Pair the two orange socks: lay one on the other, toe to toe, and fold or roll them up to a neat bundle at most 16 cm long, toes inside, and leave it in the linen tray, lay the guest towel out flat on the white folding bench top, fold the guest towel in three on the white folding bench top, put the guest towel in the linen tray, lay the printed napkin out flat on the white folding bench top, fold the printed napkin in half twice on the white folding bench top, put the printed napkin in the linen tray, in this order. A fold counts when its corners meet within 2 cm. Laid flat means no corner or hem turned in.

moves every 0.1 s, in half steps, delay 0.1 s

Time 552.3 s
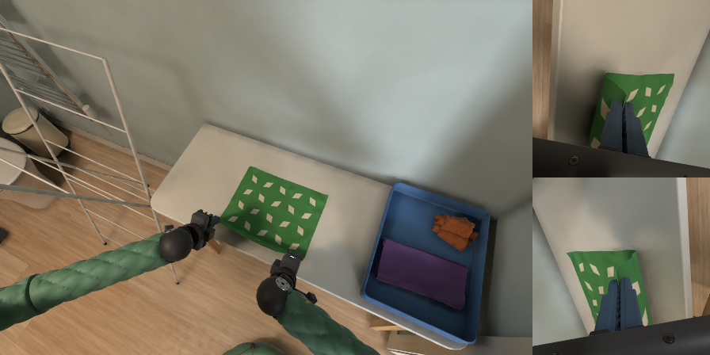C560 R506717305527578556466563430002e587681193 L440717338526578556534438571002e311661258

R514466529478500511500e505482549 L515466527478500509500
R516466529482500510500 L518468528482500508500
R516468530484500508500 L519472532482500508500
R516472530482500508500 L519474532482500508500
R517472532484500508500 L519472532484500508500
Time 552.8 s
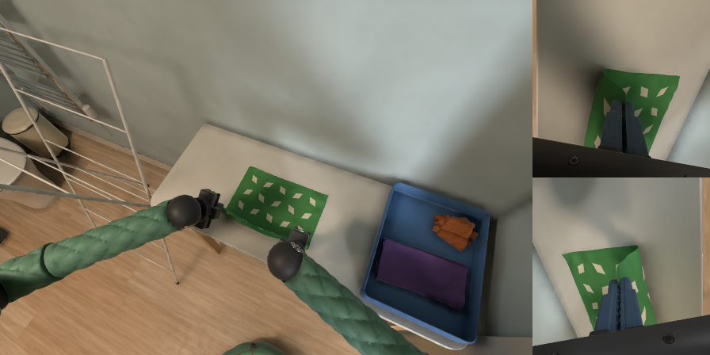C560 R510710314520589541462546420002e588677203 L444710347519589540539455581002e319661273

R517474532484500509500 L516472530484500509500
R518474534484500509500 L516472530484500509500
R517478532482500508500 L518474530484500508500
R517478532482500508500 L517474532482500508500
R516480529485500507500 L514476529485500507500
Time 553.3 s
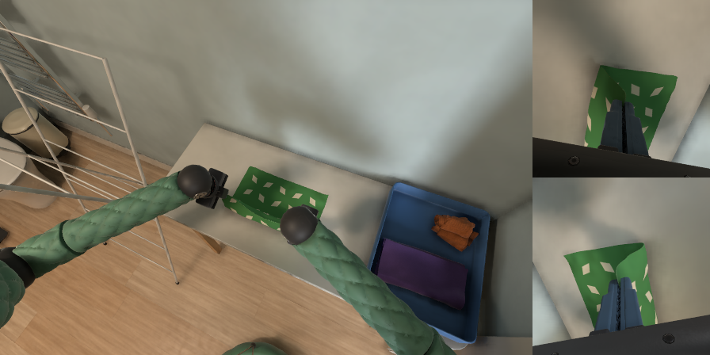C560 R515704324512596526459529414002e587673214 L449704356512596526542471586002e330661286

R509488514 L509484514493500504500
hold
L500496494500500500500
L498496494
hold
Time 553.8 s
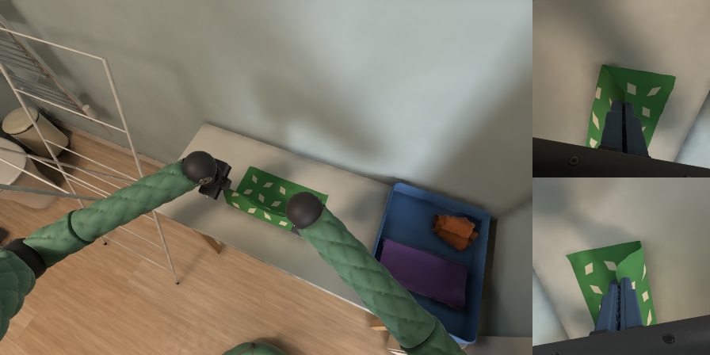C560 R516702326511597524458526413002e587672216 L450702358511597522542475587002e332661288

hold
hold
R504500499 L504498499
hold
R503498497 L501498497
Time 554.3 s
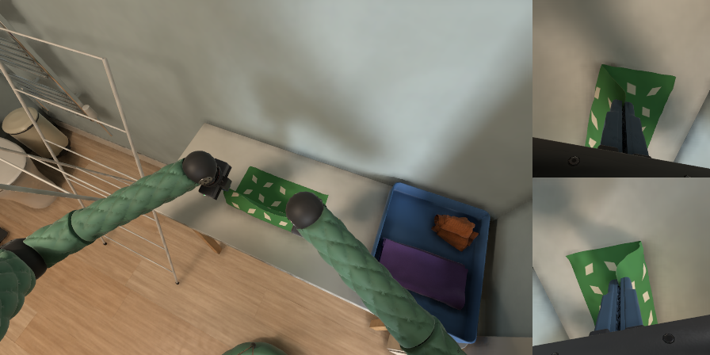C560 R516703326511597523458526413002e587672216 L450702358511597522542475587002e333661288

hold
hold
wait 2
R509504514493500504500 L509502514495500504500
R518512530487500506500 L518510530487500506500
R521518539484500508500 L521516539484500508500
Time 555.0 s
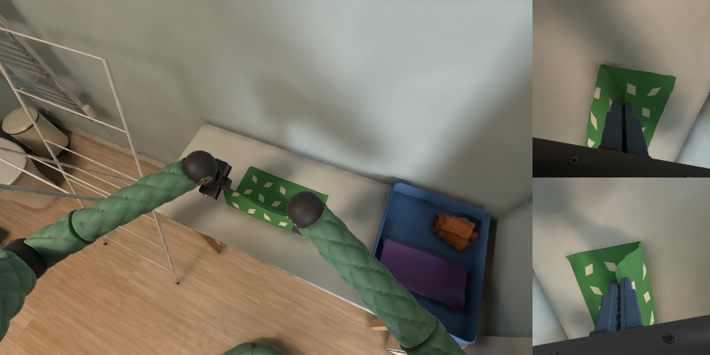C560 R517704328509597520458522412002e586671218 L451703360509598520542478588002e337662291

R519520538485500507500 L519518538484500508500
R516516535486500509500 L518518534485500507500
R514516529486500509500 L515514533485500507500
R511518528485500507500 L514514531486500509500
R514520529485500507500 L516518529486500509500
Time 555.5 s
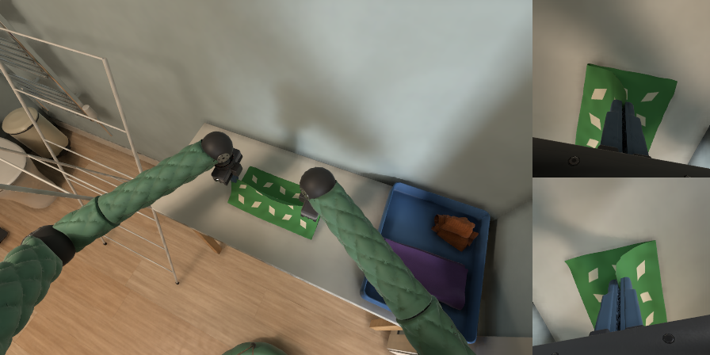C560 R522710338502600506457507410002e582669227 L455709371503600505543494590002e350664300

R518522530487500506500 L518522528487500506500
R518522528487500506500 L518522528489500506500
R517522526489500506500 L515524527489500506500
R514522525489500506500 L513524527489500506500
R512524523489500506500 L512526523487500506500
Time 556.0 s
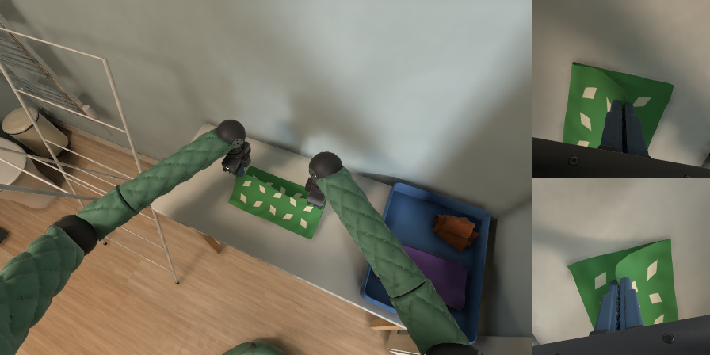C560 R526717346497600494457493410002e577667234 L460716379497600493543508590002e362664306

R512526523489500506500 L512524523489500506500
R512526523489500506500 L511526522489500506500
R511524522489500506500 L509522522489498506500
R508514510492500502500 L506512511493500504500
hold
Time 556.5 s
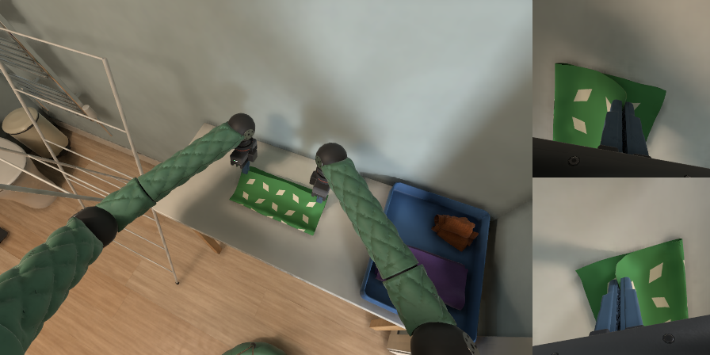C560 R529724353491598483458481411002e572665242 L463724386492598482542520588002e373664310

L501496496
L501496496
hold
R502498499
hold
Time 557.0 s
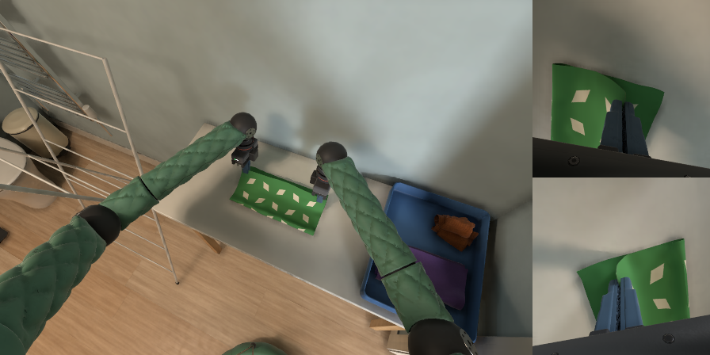C560 R529724353492598483458481411002e572665242 L462724386491598482543520588002e373664310

hold
hold
R503506503499500503500 L503502501496500501500
R506514511495500504500 L504510507495500504500
R508516516492500502500 L506516513493500504500
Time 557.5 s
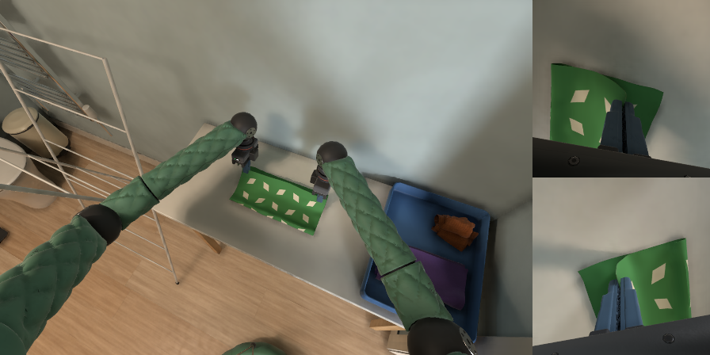C560 R529726354491598482458480412002e570664243 L463725387491598480542522588002e376663311

R508516516490500503500 L506516513493500504500
R509516514493500504500 L506516513493500504500
R508514512493500504500 L508516510493500504500
R508514510493500504500 L508514510493500504500
R508512510492500502500 L505512509492500502500
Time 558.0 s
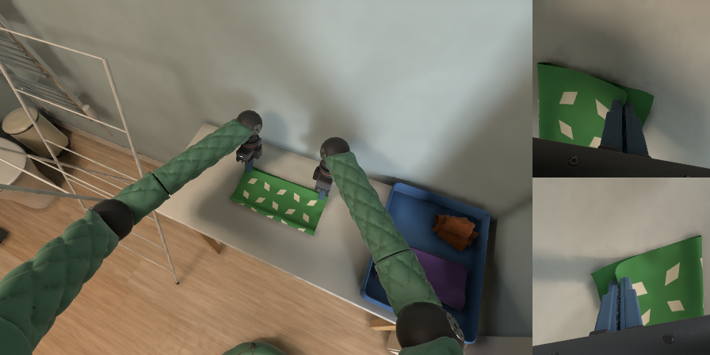C560 R531731359487596474459471414002e565661250 L465730391487596474541529586002e384662315

R504506507 L503506503
hold
R501498496
hold
L501496497
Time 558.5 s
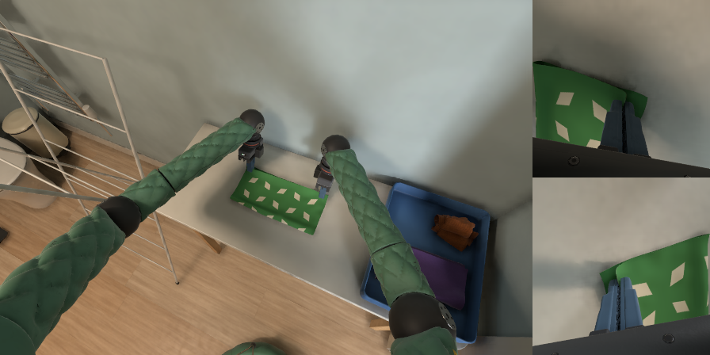C560 R532733360487595472459469414002e563660252 L465732392486595471541532585002e386662315

R501496497
R501494497 L501496497
R501494496
hold
hold
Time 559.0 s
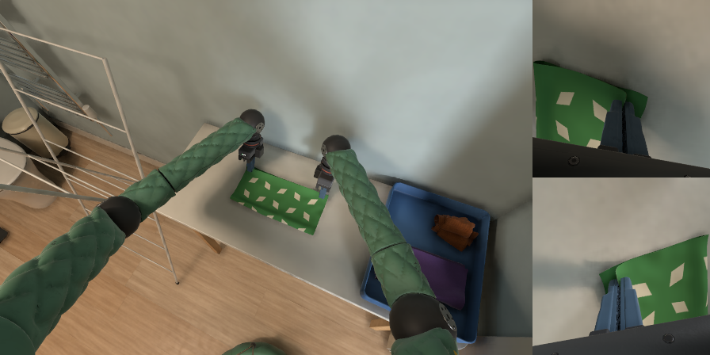C560 R532732360487595472459469414002e564660252 L465732392486595471541532585002e386662315

hold
L502496499
R502496499 L503496503
R503494501 L504496505
R503494501501500502515 L504496505501500502515
R503496501500500500507 L506496504501500502507
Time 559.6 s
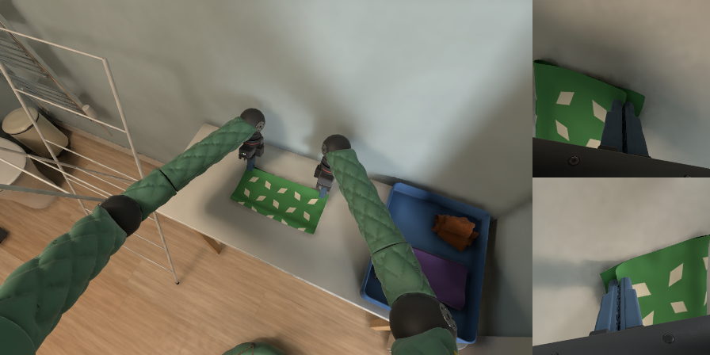C560 R532732361486595472459469414010e564660253 L466732393486595471541532585002e388661316

R503496501500500500504 L507494502500500500512
R503494503 L505496503
R505496503500502500508 L504496505500500500510
R504494505502500499500 L504496507502500499500
R504494507504500499509 L505494509504500499508
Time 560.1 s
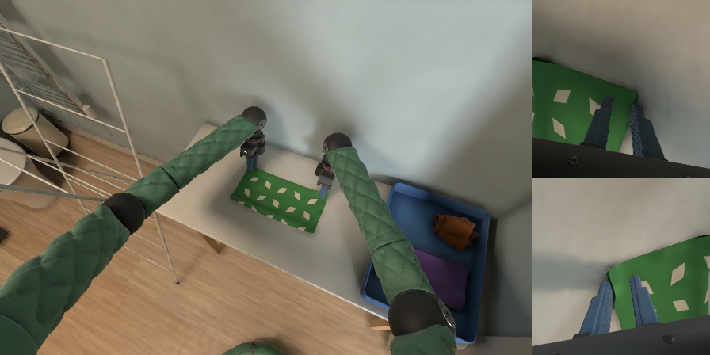C560 R533732362486595472459469414023e563659254 L467732395486595471541532585023e390661317

R505492509506500498500 L506492511506500498500
R505492509504500499509 L508490510506500498509
R504490507504500499500 L506490506
R504490505506500498500 L506490504503500497500
R503486503509500495500 L503486501507500496500
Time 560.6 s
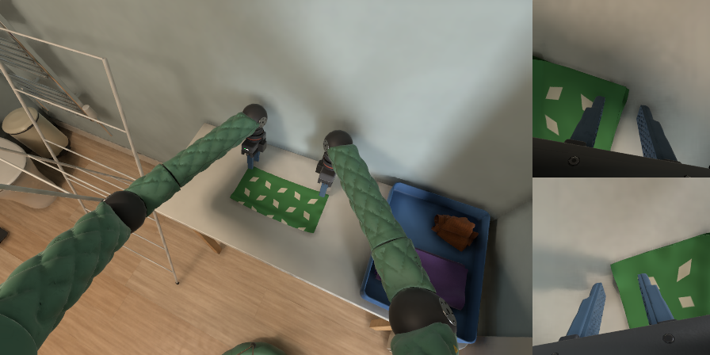C560 R534730365488596476458473413041e564658254 L468730398488596475542528586040e391660318

R502482499511500494500 L501482497511500494500
R501474497511500494500 L499476496513500494500
R501468496511500494500 L499468496513500494500
R500462494513500494500 L499462496513500494500
R501464491513500496500 L500460494511500494500
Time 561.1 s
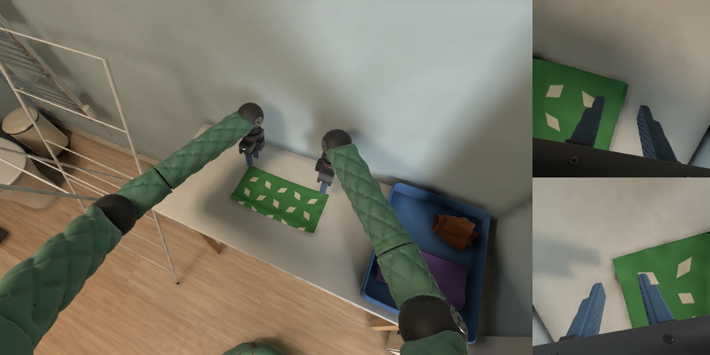C560 R534724365494599486457484411041e569659250 L468724398493599485543516589040e382661316

R500476494 L500474494508498498500
hold
L501498497500500500500
hold
R501496497
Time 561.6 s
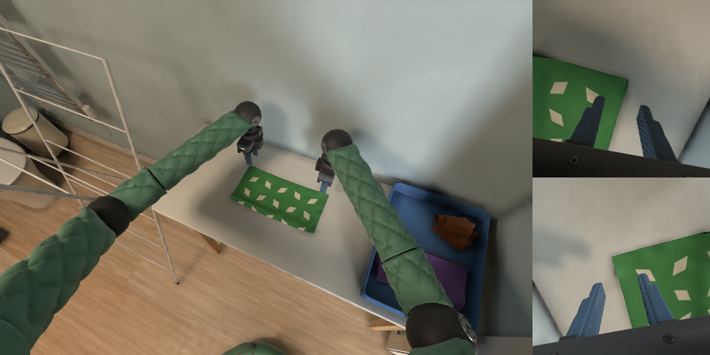C560 R534721365494599489457488410041e571660248 L468721398494599488543513589040e380661315

hold
L501494496
R501496496 L501494496
R501496496
hold
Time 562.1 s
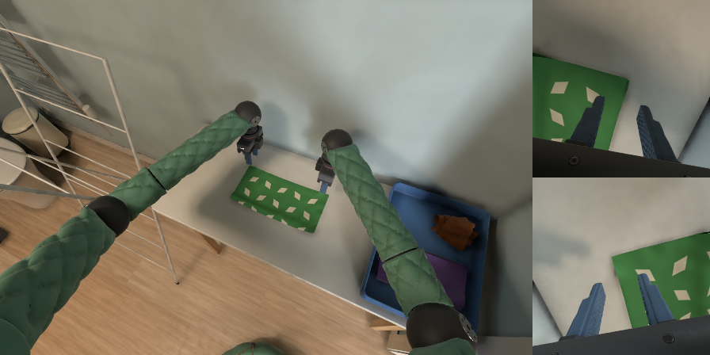C560 R534721364494599489457488410041e571660248 L468721398494599488543513589040e380661315

hold
hold
R476506472508502506514 L498508461503500495515
R453516446516502511529 L493518427506500487530
R445524436521500514500 L489524415508500485500
R451520447522500516540 L491518427506498485540
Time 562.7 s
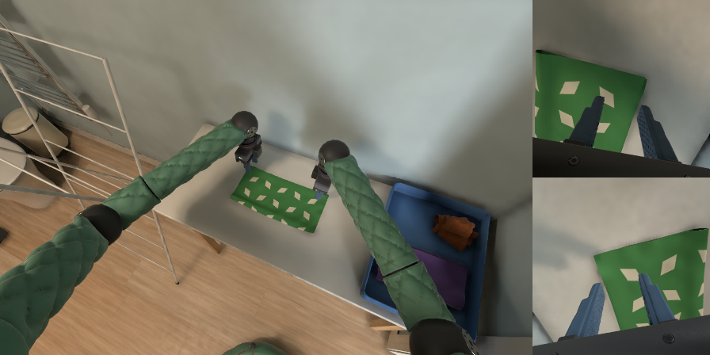C560 R527724356488599499457494410064e574668236 L467725386501600492544507590063e370666307

R463522466520502517521 L498520448506498485522
R479524482518502515500 L502522468504500486500
R491526492512502511500 L503526484501500491500
R499526496 L500524494
R501524497 L499524496
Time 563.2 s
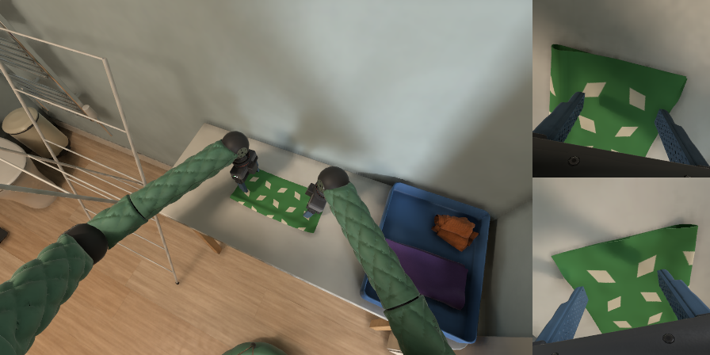C560 R521731352478597512456501410085e573676225 L466731379511599495543500590085e364670300

R501522497 L498522494
R501514497 L501514496
R501510496 L501508496502500499500
L501502497
L501500497500502500500
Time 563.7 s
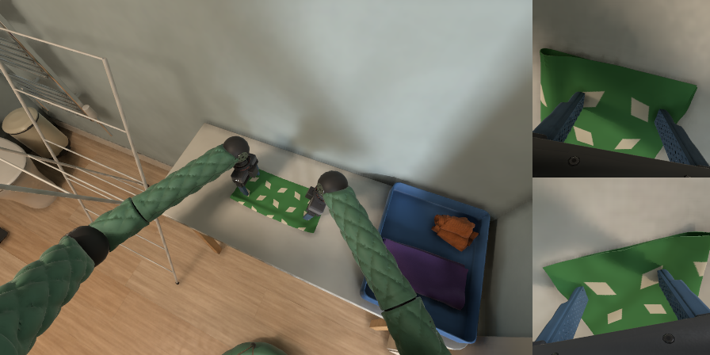C560 R521736351478597512456501410085e572676225 L466735378511599495543499590085e364671299

R500498494500506500500 L504500499500506500500
R498496488500512500500e498500501 L506500500500512500500
R495496478500514500500 L509500501500516500500
R493496473500516500500 L513500502500516500500
R492498469500516500500 L513500502500516500500
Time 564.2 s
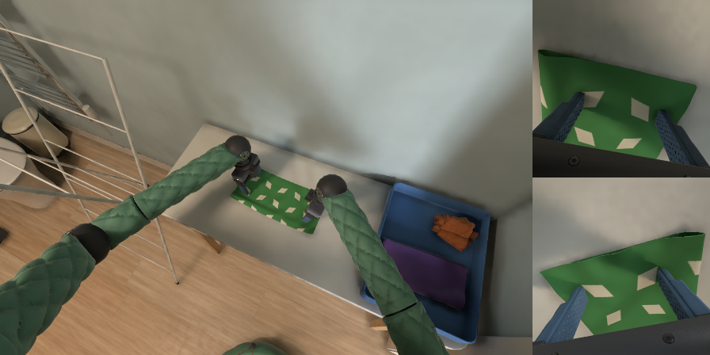C560 R520736348479597514447501415085e573678221 L468735379510599494552500585085e366670301

R492496469500516500500 L513500502500516500500
R493496471500516500500 L513500502500516500500
R493496473500516500500 L515500501500516500500
R494496475500514500500 L513500500500516500500
R494500475500514500500 L513500500500516500500
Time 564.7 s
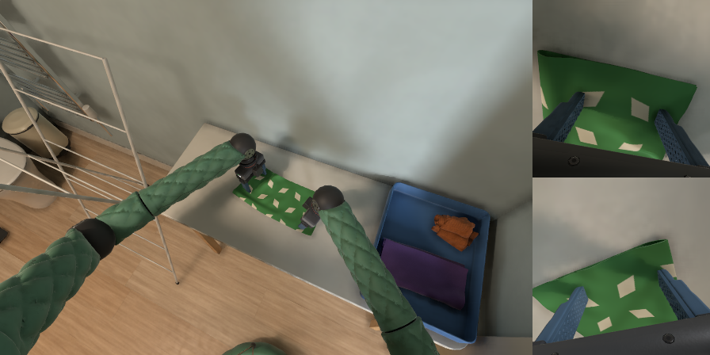C560 R518735341482597517436501423085e573682213 L471735380509599493564500577085e369669304

R494500475500516500500 L515500499500516500500
R492498475500516500500 L516500497500516500500
R492498475500516500500 L515500495500516500500
R490498476500516500500 L513500496500516500500
R490498476500514500500 L516500497500516500500
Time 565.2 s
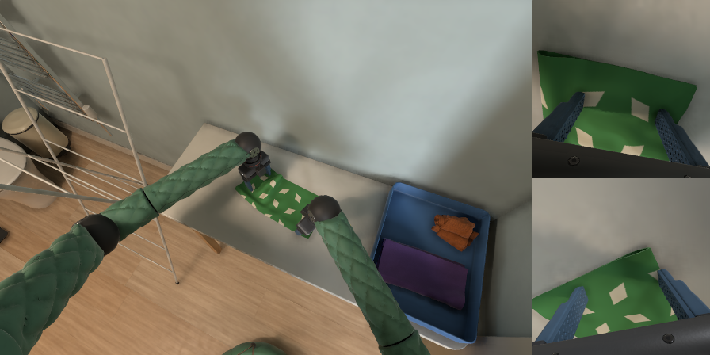C560 R516736335484597519425501434085e571685207 L475736381508599492574500567085e372667306

R490498476500514500500 L518500496500516500500
R491498478500516500500 L518500496500516500500
R489498480501514502500 L515502495500516500500
R494498487500508500500
L503502497
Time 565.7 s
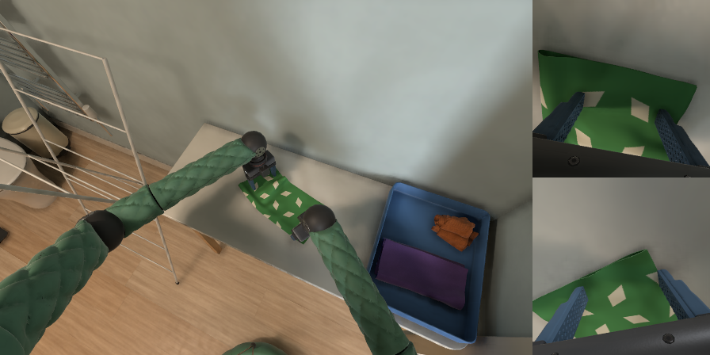C560 R513736330487597521418501443085e569688202 L478736380507599491582500557085e375666308

hold
hold
hold
hold
R499500498
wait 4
R503482501
R504466505
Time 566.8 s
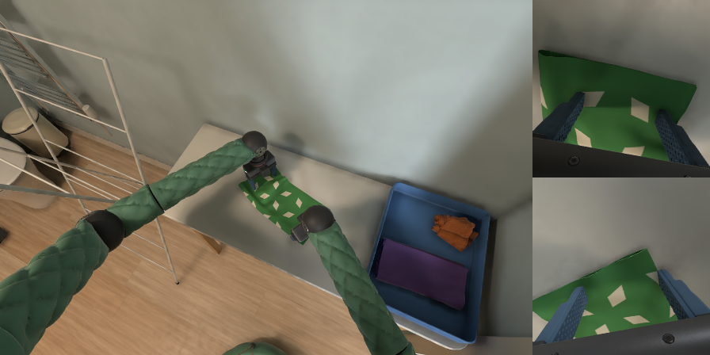C560 R513736330487597521418501443085e569688202 L478736380507599491582500557085e375666308

R509470516500490500500
R513486525497480499500
R520496536497476497500
R524496541497476497500
R523496537497476497500
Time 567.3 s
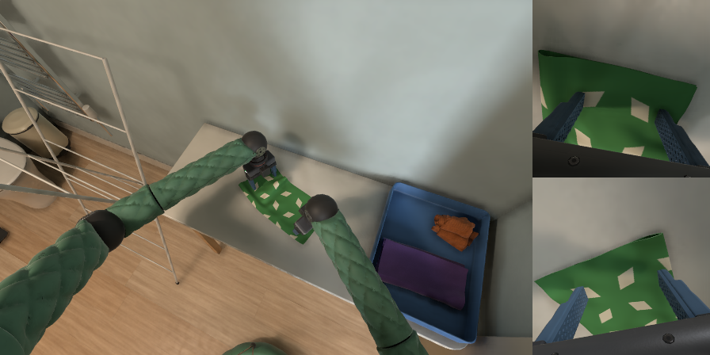C560 R516731337486598517426501433085e572683212 L478736381507599491582500557085e375666308

R514500525497478499500
R508504512499486498500 L501502496
R505508503
R502514499
R501520497
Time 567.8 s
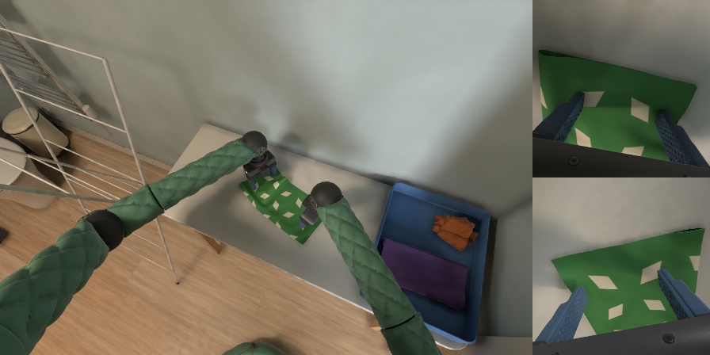C560 R519733342486598514435501424085e573680217 L478736381507599491582500557085e375666308

R499520496 L503502497
R497512499 L501504497
L501504497
R499508498
hold
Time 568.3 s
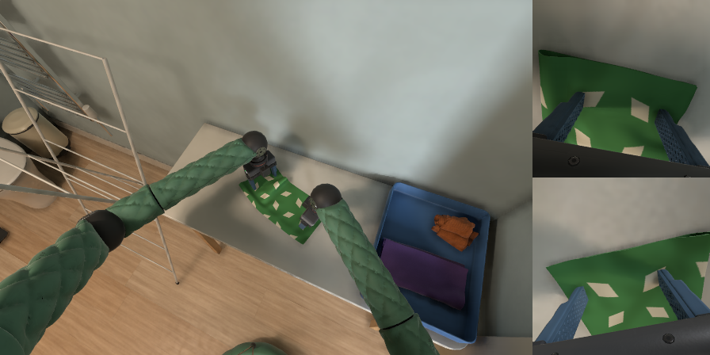C560 R519736342486598514435501424085e572681217 L479736381507599491582500557085e376666308

hold
R494508489501504502500
R492508482503510501500
R490508476503512501500
R491508473501512502500
R492508475503512501500
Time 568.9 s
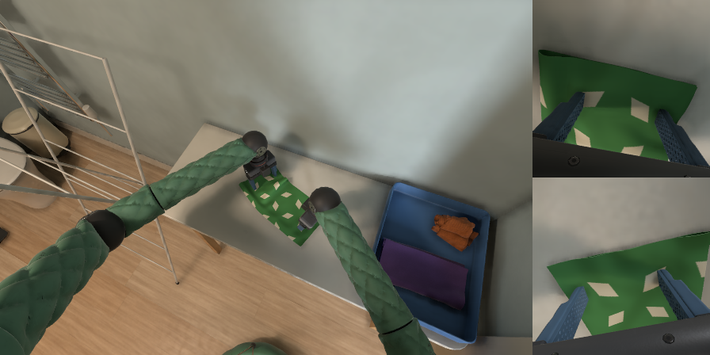C560 R518736339485598515431501428085e571683213 L479736381507599491582500557085e376666308

R492508475503514501500
R490508476501514502500
R490506476503512501500
R491506478503512501500
R490506476501512502500
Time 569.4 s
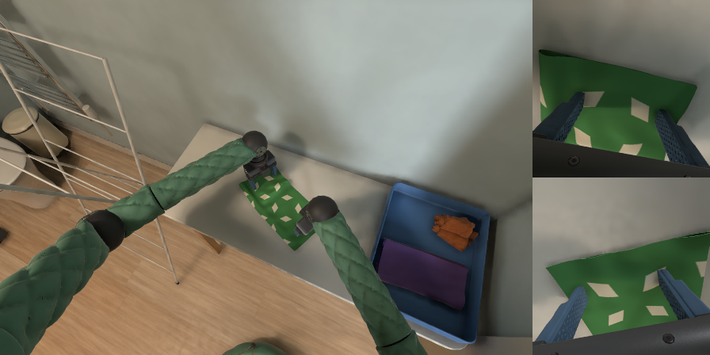C560 R515736334486597519423501437085e570686206 L479736381507599491582500557085e376666308

R491506478500512500500
R490506476502512499500 L501504497500502500500
R489506474501514502500 L503504497500508500500
R489506474500516500500 L507502496500512500500
R488506477500516500500 L513502496500514500500
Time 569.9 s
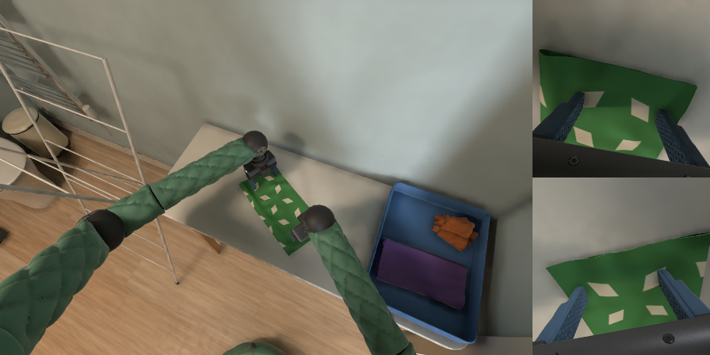C560 R513736330487597522416501446085e568689200 L479736381506599491584500554085e376666309

R486506475500516500500 L518502496500516500500
R486506475500516500500 L521502493500516500500
R484504476500516500500 L522502491500516500500
R486504477499516498500 L520502489500516500500
R486504477500516500500 L518502492497516499500
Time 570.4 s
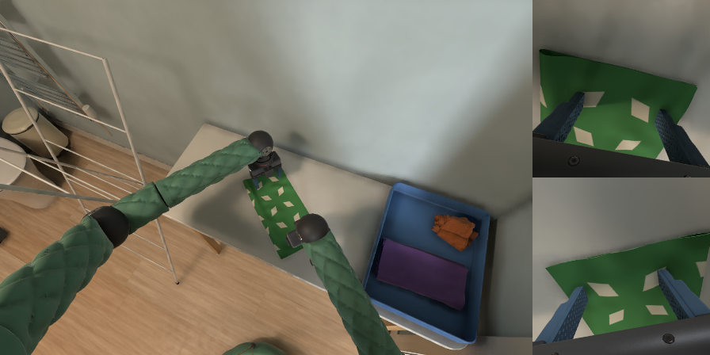C560 R509736324490597524409501459085e564693195 L484736380505599490591500542085e380665311

R484504478500516500500 L518502492497516499500
R485504480500516500500 L518502490500518500500
R483504480498516501500 L517504488500518500500
R486504482500516500500 L517504488500514500500
R489504487500510500500 L512504492500508500500
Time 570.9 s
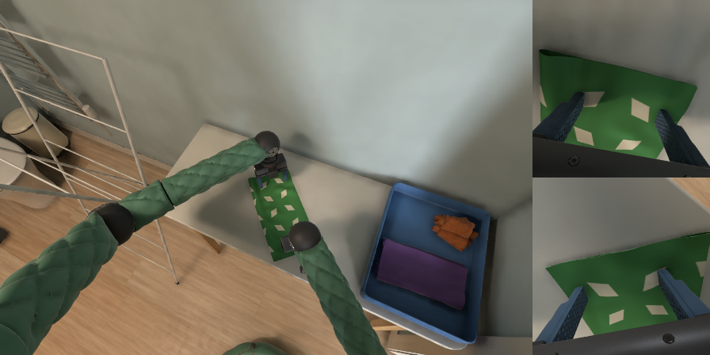C560 R505736320494597524404501473085e559696191 L488736379504599489596500528085e384664313

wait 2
L501504496
hold
R496504493500504500500 L504504494500504500500
R489506487500510500500 L512504492500510500500
R486506482500514500500 L518504490500516500500
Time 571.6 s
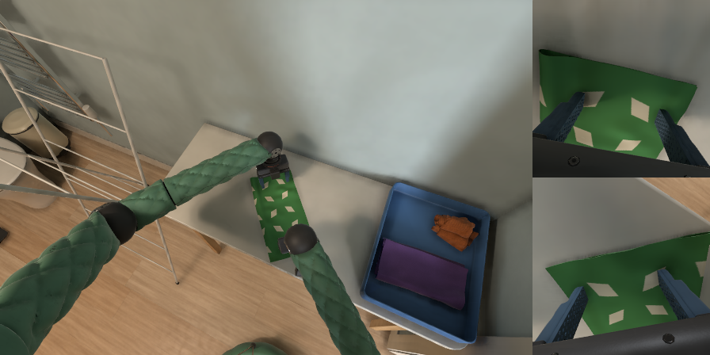C560 R504736319495597525403501477085e557696190 L489736378503599489597500524085e385664313

R485506480498516501500 L519504487498516501500
R485506480498516501500 L519504487498516501500
R483506480500516500500 L518504486500516500500
R484506482500516500500 L518504484500516500500
R484506482500516500500 L518504484500516500500
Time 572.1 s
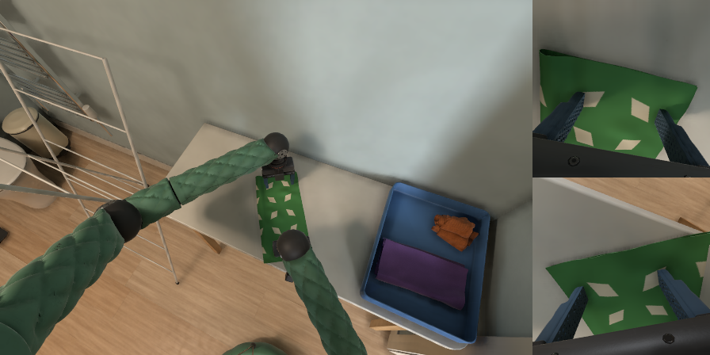C560 R500736315499597526400501491085e551699186 L494736376501599489600500510085e388663314

R484506484498516501500 L518504484498516501500
R483506487498516501500 L518504484498516501500
R481506487500516500500 L520504483500518500500
R480506485500516500500 L517504482500518500500
R480506485500516500500 L517504482498516501500
